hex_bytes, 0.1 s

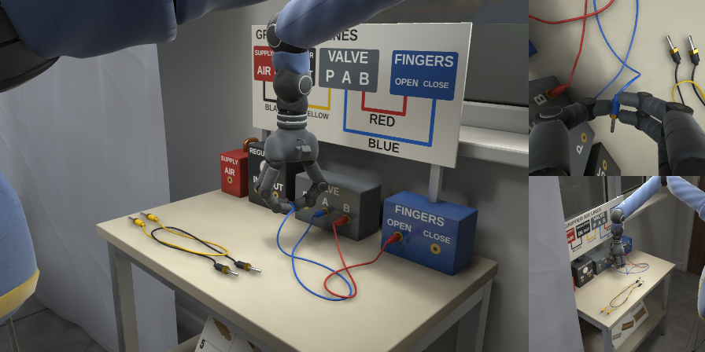R 53 366 952, -1 100 0, -97 -1 -24, 7, tips 0 -17 159, 15 11 160, -15 13 160. Camera 447, 0 29 96, 100 1 0

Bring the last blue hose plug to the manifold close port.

8FF74D8007FA80B97EFFF800800800800800800800800800
